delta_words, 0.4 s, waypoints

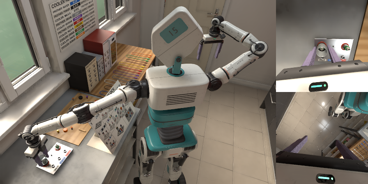R 518 739 1267, 0 100 0, -98 0 -19, 128. L -528 1102 650, 0 100 0, 23 0 97, 49. Base. Camera 1156, 2 65 76, 100 -3 0

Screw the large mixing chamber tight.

R right 0 L right 0 cw 7 close 48 B500500500
